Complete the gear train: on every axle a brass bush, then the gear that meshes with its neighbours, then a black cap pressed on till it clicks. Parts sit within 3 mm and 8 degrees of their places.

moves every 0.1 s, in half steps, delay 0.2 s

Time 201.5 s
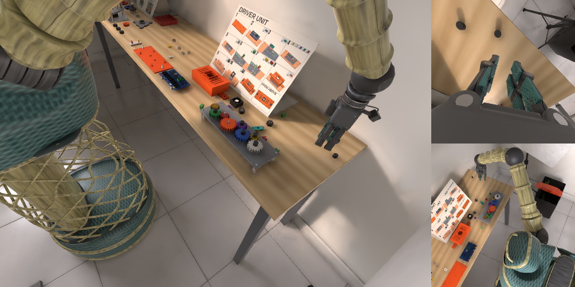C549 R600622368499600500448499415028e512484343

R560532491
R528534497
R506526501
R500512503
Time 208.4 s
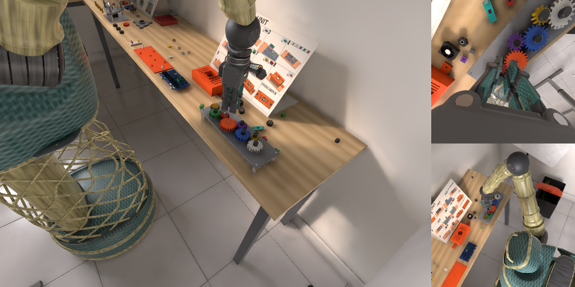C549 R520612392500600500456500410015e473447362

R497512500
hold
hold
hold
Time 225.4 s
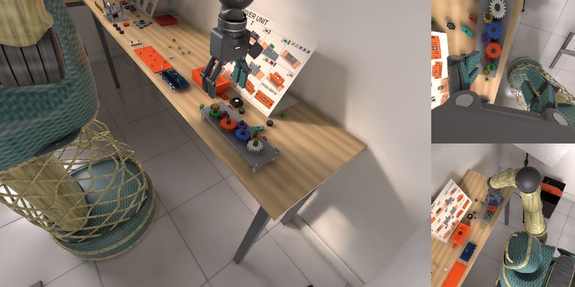C549 R511585379500600500417500445090e438433369

hold
hold
hold
hold
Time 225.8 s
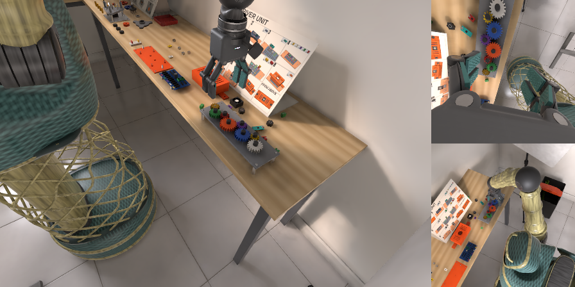C549 R511585379500600500417500445090e438433369

hold
hold
hold
hold
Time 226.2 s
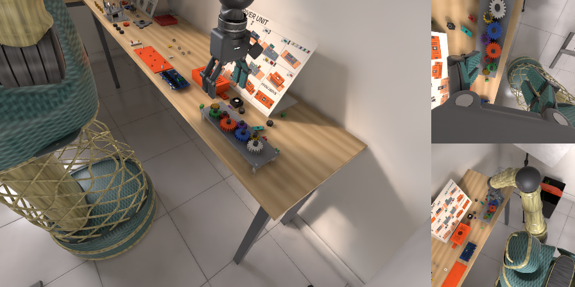C549 R511585379500600500417500445090e438433369

hold
hold
hold
hold
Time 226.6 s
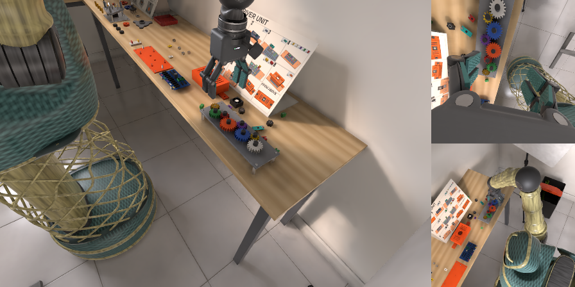C549 R511585379500600500417500445090e438433369

done
